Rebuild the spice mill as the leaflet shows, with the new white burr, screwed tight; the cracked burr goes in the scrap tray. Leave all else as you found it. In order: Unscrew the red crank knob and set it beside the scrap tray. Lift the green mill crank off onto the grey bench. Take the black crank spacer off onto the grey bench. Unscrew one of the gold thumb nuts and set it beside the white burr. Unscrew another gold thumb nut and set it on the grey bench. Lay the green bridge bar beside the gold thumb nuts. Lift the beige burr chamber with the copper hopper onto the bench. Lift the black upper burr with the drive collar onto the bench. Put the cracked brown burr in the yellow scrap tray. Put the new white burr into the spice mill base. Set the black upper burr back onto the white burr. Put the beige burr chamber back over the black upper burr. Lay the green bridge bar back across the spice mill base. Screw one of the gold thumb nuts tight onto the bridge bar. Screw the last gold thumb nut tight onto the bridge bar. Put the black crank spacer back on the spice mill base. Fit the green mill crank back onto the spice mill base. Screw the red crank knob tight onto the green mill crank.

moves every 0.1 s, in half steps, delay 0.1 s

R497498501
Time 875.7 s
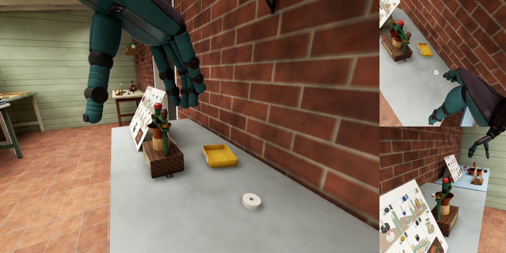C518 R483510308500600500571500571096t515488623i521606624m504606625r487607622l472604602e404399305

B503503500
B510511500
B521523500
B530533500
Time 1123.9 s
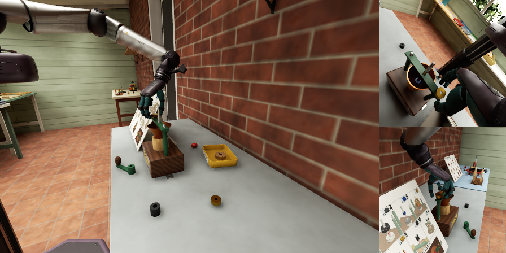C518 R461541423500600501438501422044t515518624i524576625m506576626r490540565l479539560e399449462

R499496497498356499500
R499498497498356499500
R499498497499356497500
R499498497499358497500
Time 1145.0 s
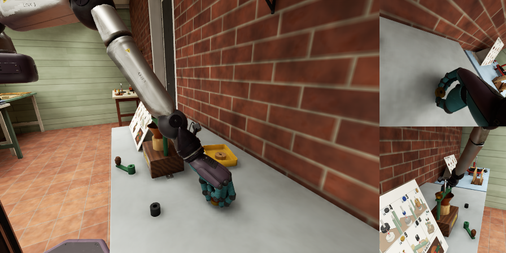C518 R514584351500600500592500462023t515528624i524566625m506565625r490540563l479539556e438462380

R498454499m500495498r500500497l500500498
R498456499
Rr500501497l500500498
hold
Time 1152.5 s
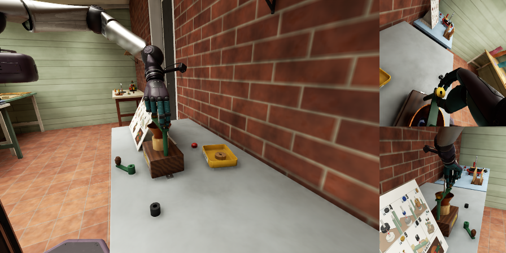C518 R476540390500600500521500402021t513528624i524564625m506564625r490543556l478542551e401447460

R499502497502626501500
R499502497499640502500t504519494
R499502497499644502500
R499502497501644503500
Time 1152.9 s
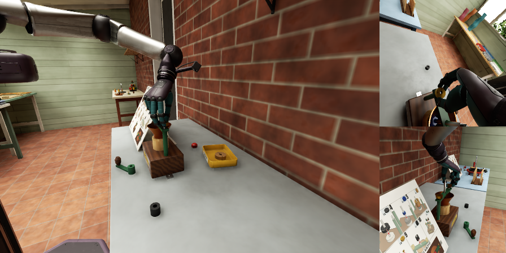C518 R476540390501600500453501411021t512528624i524564625m507564625r490543556l478542551e409456455

R499502496502644501500
R499502496502644501500
R497502497502644501500
R497502497504644501500t506519494
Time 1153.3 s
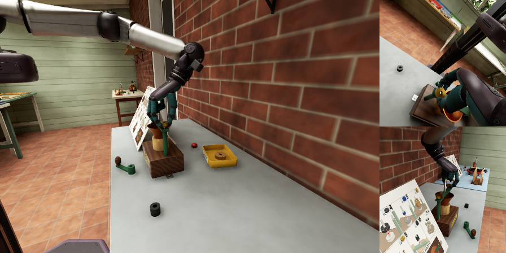C518 R476540390501600499403501474021t512528624i524564625m507564625r490543556l478542551e424459437

R499502497504644501500
R499502496504644501500
R497500495502644501500
R497500497502646501500
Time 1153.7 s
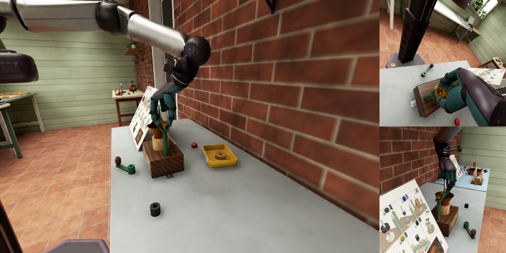C518 R476540390501600500415501553021t513528624i524564625m507564625r490543556l478542551e432456422

R497500497502646501500
R497500497502646501500
R497502497502644501500
R496502499500644500500
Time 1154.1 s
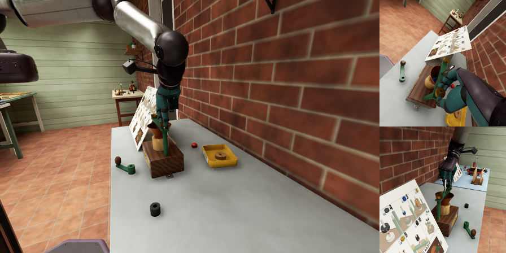C518 R476540390500600500482500598021t514528624i524564625m507564625r490543556l478542551e432447419

R496502499500644500500e467442544
R496502499500646500500
R496502499500646500500
R496502499500646500500e441450576
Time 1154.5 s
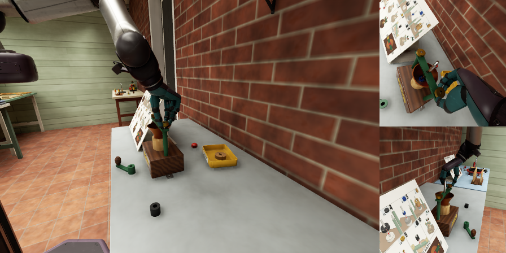C518 R476540390500600500560500580021t515528624i524564625m507563625r490543556l478542551e428437424

R496502501500644500500
R496502501500644500500
R496502501500644500500e429456568
R496502499498644499500
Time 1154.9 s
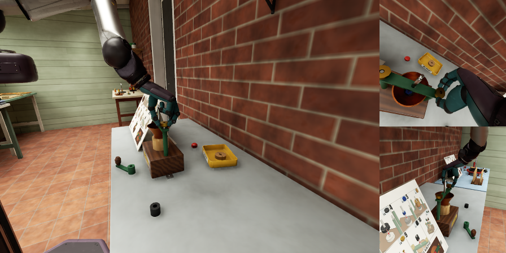C518 R476540390500600501599500511021t514527624i524563625m506562625r490543556l478542551e418429436

R496502499498644499500
R498502499498646499500
R500500500500646500500
R500500500499646502500
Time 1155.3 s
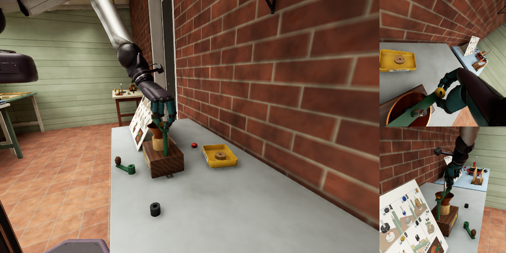C518 R476540390501600500575500434021t514527624i524563625m506562625r490543556l478542551e411420439

R500500500499644502500e541518463
R498502499501644503500
R500500500502644501500t506521494
R500500500502644501500
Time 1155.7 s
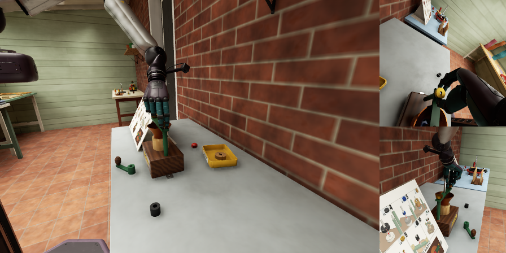C518 R476540390501600500502500400021t513527624i524562625m506562625r490543556l478542551e416420433

R500502500501644503500
R501502498501644503500
R501502498502644501500e562566417
R501500496502640501500
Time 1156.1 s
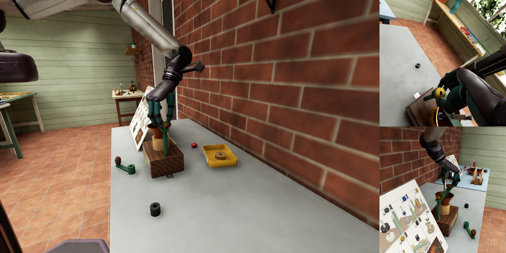C518 R476540390501600499428500431021t514527624i524563625m506563625r490543556l478542551e425431425

R501500496502620501500
R499500496502598501500
R499500496502580501500e521522454
R497502495502572501500t505516496i498492498m500494498e513536493
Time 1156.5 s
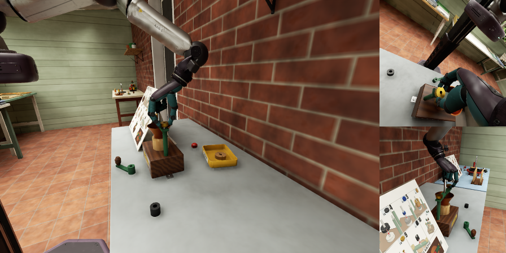C518 R476540390500600500400500490021t514528624i524564625m506563625r490543556l478542551e432438413

R497502495502554501500t502506499i499497499m500498499e506544521
R497502495500536500500t500499500i500501500m500501500e501540530
Rt500497500i501503500m500503500
Rt501495500i500505500m500505500
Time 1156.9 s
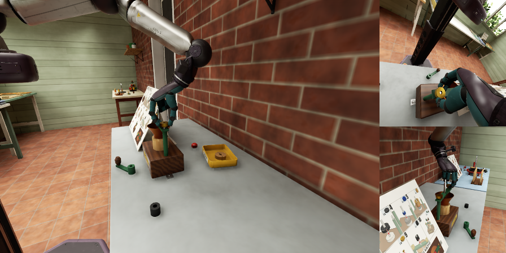C518 R476540390500600500402500520024t513526624i524565625m506564625r490543556l478542551e433443413

R499500497t502490500i500511500m500513500r500500503l500500502
Rt501492500r500498506l501498505
Rt501496500i500506500m500507500r500499504l501497505
R498498499m500501500r500498505l501498505
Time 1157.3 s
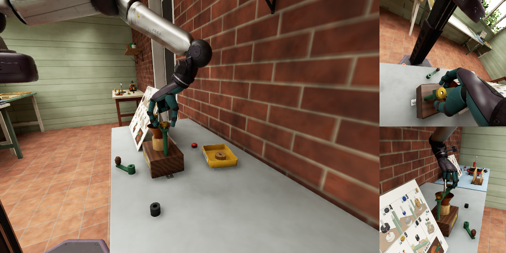C518 R476540390500600500402500522044t515517624i524575625m506576625r490542560l478541554e433444414

Rr500498503l500500503
Rr500498503l500500502
R496498501r500500502l500500502
Rr500500502l501500501
Rl501500501
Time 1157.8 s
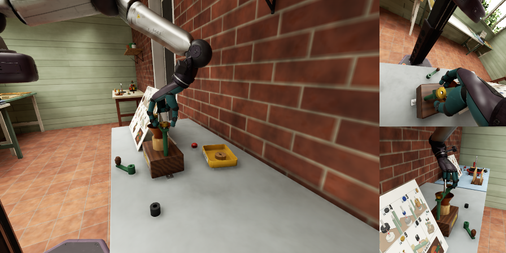C518 R476540390500600500402500522044t515517624i524576625m506576625r490540564l478539558e433444414

hold
R498498499
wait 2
R498498499500456500500
R498498499500412500500
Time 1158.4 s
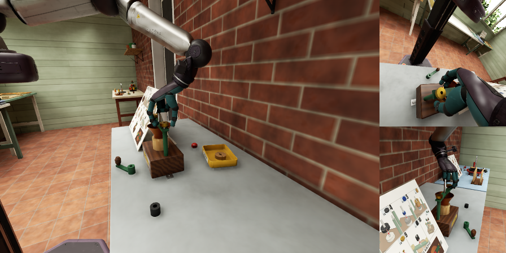C518 R476540390500600500402500521044t515517624i524576625m506576625r490540566l479539559e433444414

R497498501500376500500e464496589
R497496503500364500500
R496496501500360500500
R496496501498360499500
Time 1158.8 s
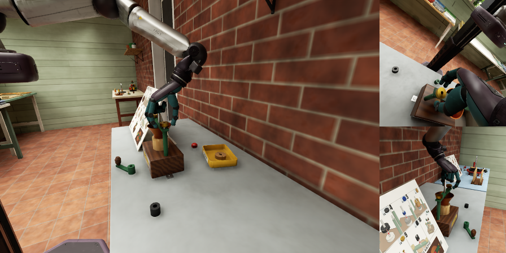C518 R476540390500600501406501465044t515517624i524576625m506576625r490540566l479539559e429443426

R496498499498358499500
R497496501498358499500
R497496501498358499500
R497498501498360499500
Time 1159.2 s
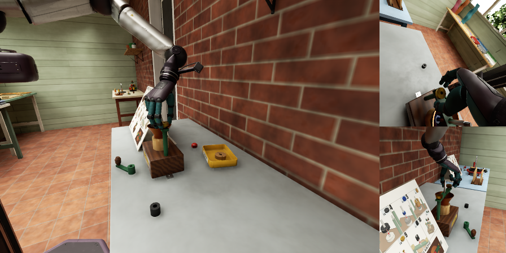C518 R476540390500600501460501408044t515517624i524576625m506576625r490540566l479539559e418435440

R496498499498360499500
R496498501498360499500
R496498501498360499500
R496498501499358497500
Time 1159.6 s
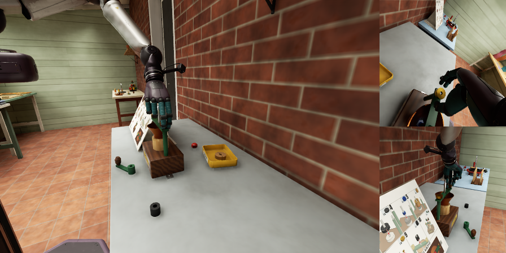C518 R476540390499600501538501408044t515517624i524576625m506576625r490540566l479539559e410424444

R496498501501358498500e535448408
R496498501501360498500
R495500503503360499500
R495500503503360499500
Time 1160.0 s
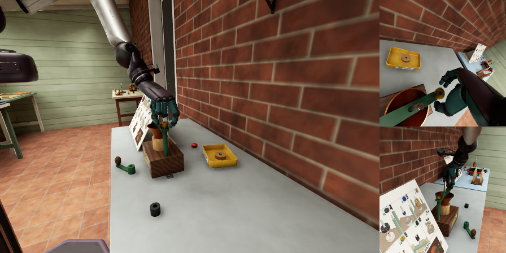C518 R476540390500600499593500464044t515517624i524576625m506576625r490540566l479539559e414415431

R495498503503360499500e553500378
R496498501502360501500
R494498500502360501500
R492500498501360503500
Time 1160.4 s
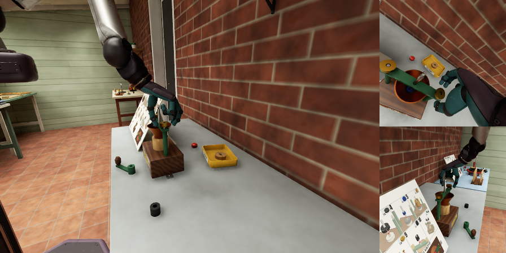C518 R476540390501600499591500542043t515517624i524576625m506576625r490540566l479539559e422414412

R493500496501360503500
R493500496501360503500
R493500496501360503500
R493498496501360503500
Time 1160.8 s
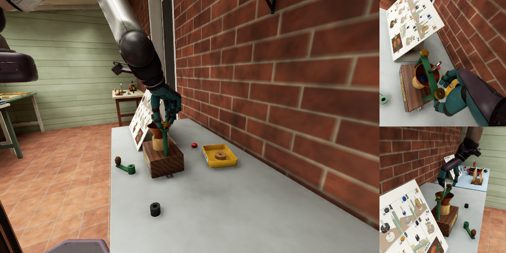C518 R476540391501600499533500595043t515517624i524576625m506576625r490540566l479539559e429422403

R495498496499360502500
R495498496499360502500
R496500499499360502500
R496500499499360502500
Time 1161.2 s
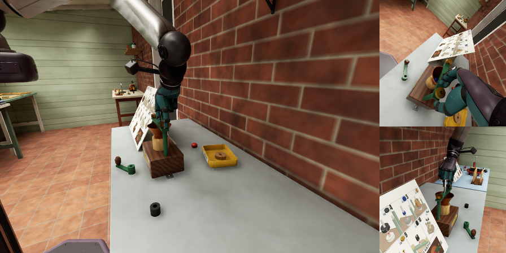C518 R476540390501600500454500589043t515518624i524576625m506576625r490540566l479539559e433433403

R498498499499360502500
R498498499500360500500
R497498501500362500500e476530597
R496498501498362499500e457534631
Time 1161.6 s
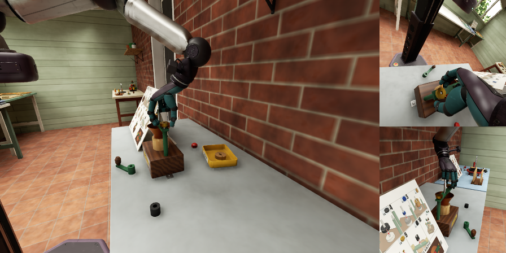C518 R476540390501600501404500528043t515517624i524576625m506576625r490540566l479539559e434442411

R495498503497360501500e440544653
R497498501497360501500e421546658
R497496501498360499500e406542653
R500496500498360499500e396532639
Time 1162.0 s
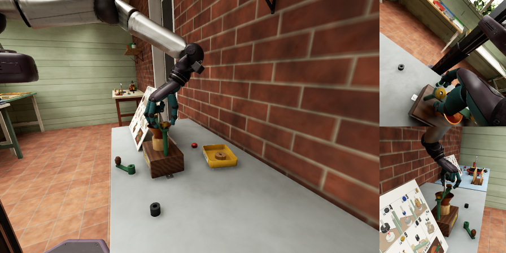C518 R476540390500600501413500451043t515518624i524576625m506576625r490540566l479539559e425447434

R498494499499360497500e393518622
R499494497499360497500
R499496497499360497500e413468569
R499496497497360497500
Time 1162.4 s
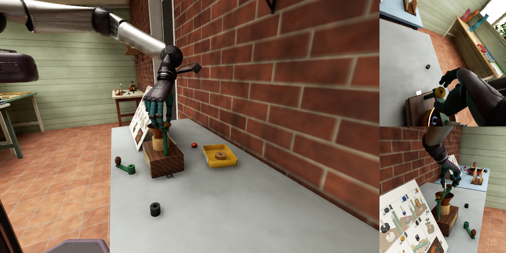C518 R476540390499600502475502403043t515518624i524576625m506576625r490540566l479539559e409450454

R497498497497360497500
R495498494499362497500
R494498494499372497500
R497496497499384496500
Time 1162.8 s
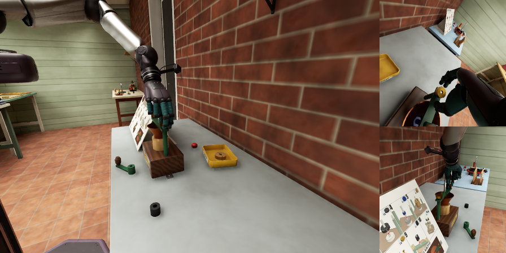C518 R475541390498600501552502415043t515518624i524576625m506576625r490540566l479539559e405434453

R501492503500402494500t500509500i499491500m500490500
R505488506500432494500t500512500i499489500m500488500
R505488506502462494500t500511500i500489500m500487499
Rt500510500i500489500m500494499
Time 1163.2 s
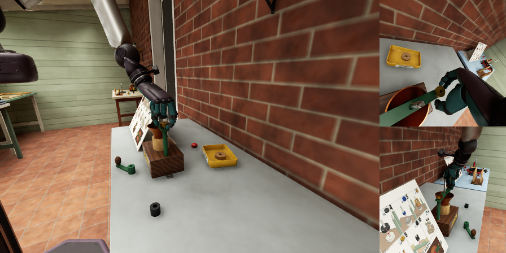C518 R475541390499600499591501458030t515524624i524569625m506568626r490540566l479539559e416410420

Rt500500499i500499500m500499500
Rt501508497i499498499m500496498r500500499l500500499
Rt503516495i498495498m499492497r500500497l500500497
Rt503520494i499492497m499490496l501500497
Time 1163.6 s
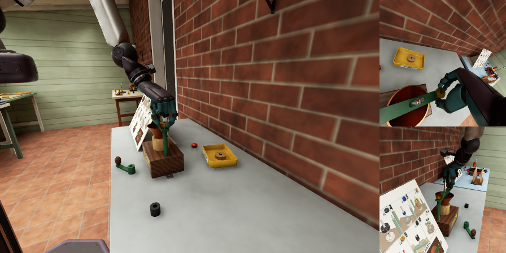C518 R476540390500600500593500464024t515526624i524565626m506565626r490540566l479539559e417408415

R498498499500502500500t502518495r500500497
R497500497500526500500t502519495i499491497m500489496r500500497l501501498
R495500496499558502500l501500498
R495500496499586502500t501516496i499494499m500491497r500500497l500500498
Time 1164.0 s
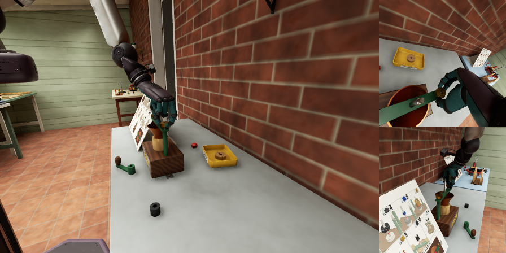C518 R476540390500600500592500462022t515528624i524564625m506564625r490540562l479540556e416409417

R496500499500602500500t500514496m500492497r500501497l500500498e413670739
R497496501501612498500t499517495i498493498m500491497l500500498e410706707
R499496502499624497500t499519494i498491497r500501498l500501498e433708642
R499496502498632499500m499490496r500501498l500501498
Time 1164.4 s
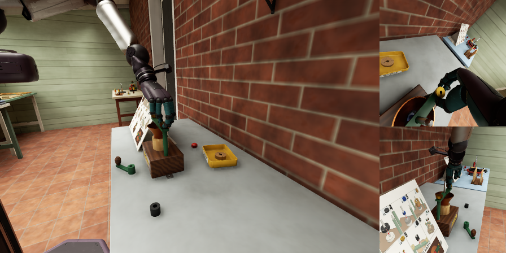C518 R476540390499600501560502420022t517528624i524565625m507564625r490540559l479540553e405430451

R498498499496638501500
R498498499497640501500i499492498r500501499l500501499
R497498497497642501500
R497498497499642502500
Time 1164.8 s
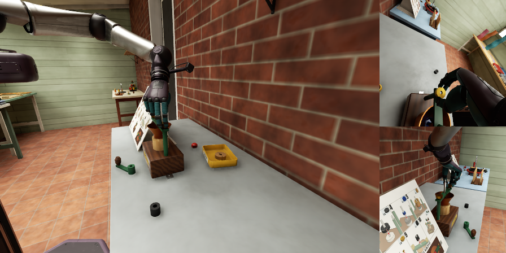C518 R476540390501600501487501401021t515528624i524564625m506564626r490541557l478541551e404456458

R497498497501642503500r499501499
R497498497502642501500
R497498497504642501500
R496498499504642501500
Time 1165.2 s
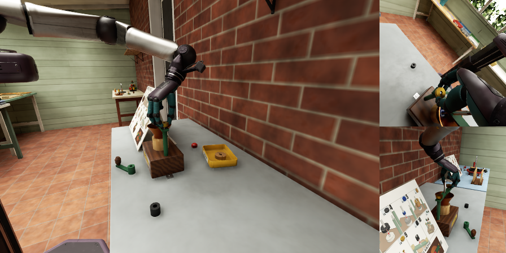C518 R476540390501600499419500442021t515528624i524564625m506564625r490542556l478542551e420460444

R497498497504642501500
R497498497504642501500e546460401
R496498499503642499500
R498498499503642499500
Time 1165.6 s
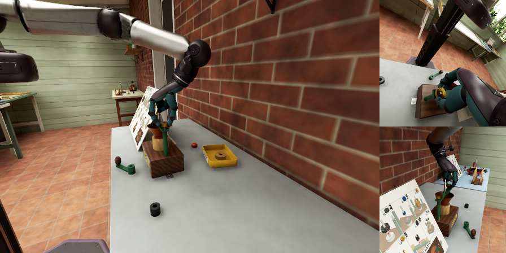C518 R476540390500600499402500519021t514528624i524563625m506564625r489542556l478542551e430458426

R498498499503642499500
R498498499503642499500
R498498499503642499500
R498498499503642499500
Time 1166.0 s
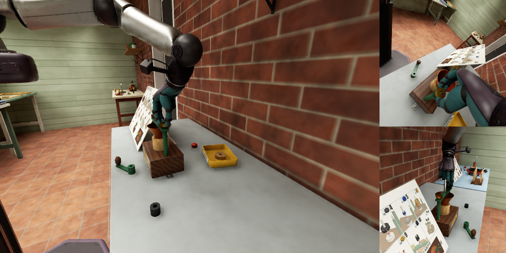C518 R476540390500600499446500584021t514528624i524563625m506564625r489542556l478542551e433450418

R498498499501642498500
R498498499501642498500
R498498499500642500500
R498498499500642500500
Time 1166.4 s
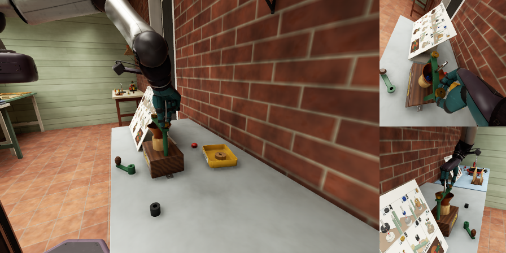C518 R476540390500600500524500597021t515528624i524563625m506564625r489542556l478542551e430439421

R496498499500640500500e448448567
R496498499500640500500
R496498499498640499500
R497498497498640499500
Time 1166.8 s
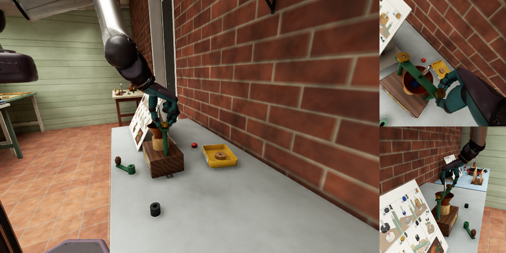C518 R476540390500600501587500549021t514528624i524563625m506564625r489542556l478542551e422430430

R497498497498640499500t503519495r500501500e433458559
R496500499498640499500
R499498497498642499500
R499498497498642499500
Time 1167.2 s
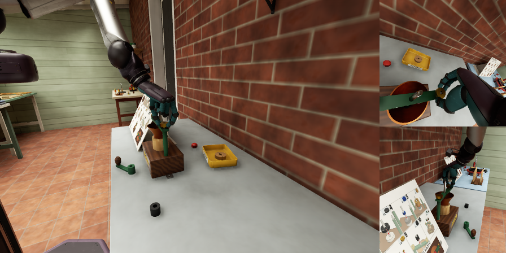C518 R476540390500600501596500470021t515528624i524563625m506564625r490543556l478542551e412423439

R499498497499640502500
R498500499499640502500
R498500499499640502500e543530469
R498500499499640502500
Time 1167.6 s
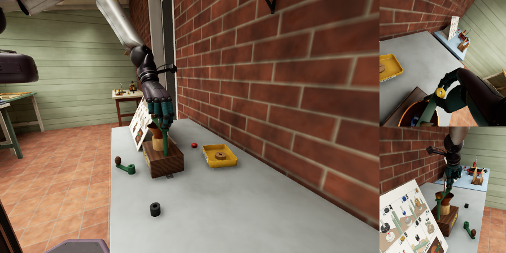C518 R476540390501600500544500410021t516527624i524563625m506564625r490543556l478542551e412418436

R498500499501640503500
R498500499501640503500
R498498499501640503500t500519494
R499498497501640503500
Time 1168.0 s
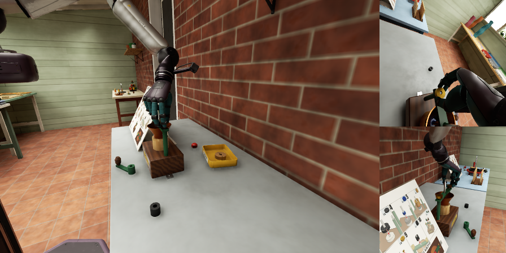C518 R476540390501600500464500407021t516528624i524563625m506564625r490543556l478542551e421426430

R499500497502640501500
R499500497502638501500
R499500497502620501500
R499498497502596501500
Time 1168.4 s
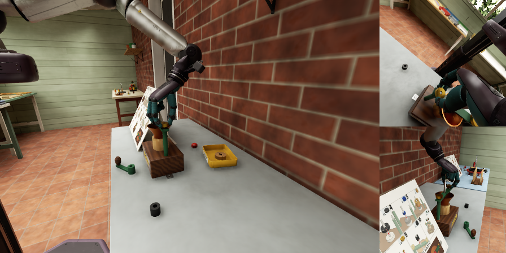C518 R476540390501600500408501461021t516527624i524563625m506564625r490543556l478542551e430437419

R497500497502574501500e517518459
R497500497502564501500e506538506
R497500497500558500500t501516495i498494498m500492497e500568548
R498500499500544500500t501507498i499498499m500497499e494574559
